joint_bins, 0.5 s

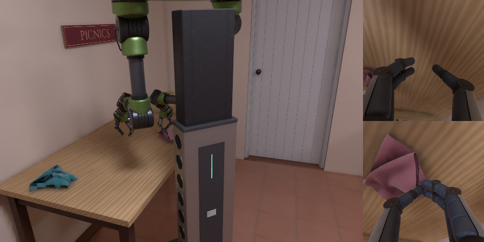R joints -32 11 78 -35 -101 -57, 498 -39 78, 16 7 -98, 1 100 8, 0, tips 0 -6 143, 12 5 145, -12 5 145. L joints -4 -9 104 -26 -66 -116, 481 215 106, 14 -17 -98, 63 77 -5, 35, tips 0 27 146, 12 -26 147, -12 -25 147. Torso joints 788. Base. Camera -1060 515 726, 86 -37 -34, -41 -91 -3

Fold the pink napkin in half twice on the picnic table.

139 111 161 123 160 67 0 128 128 128 128 128 128 128 128 128 108 117 134 120 126 144 93 128 128 128 128 128 128 128 128 128 128 128 128 128
